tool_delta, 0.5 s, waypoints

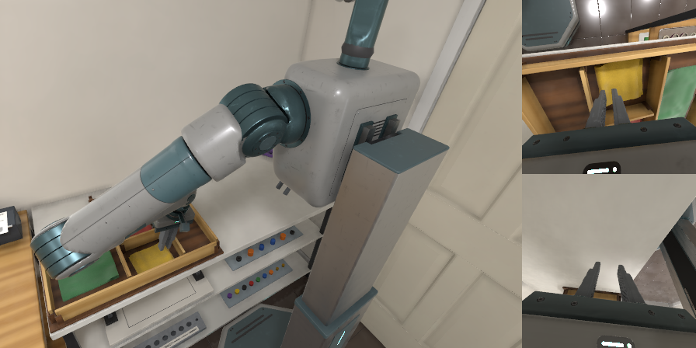R 195 779 1047, -46 82 -35, 59 -1 -81, 40. L -240 801 685, -26 96 3, -76 -19 -63, 14. Base. Camera 855, 7 56 83, 99 -12 0

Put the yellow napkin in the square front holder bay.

R500500500500500500500 L495520456515513504494
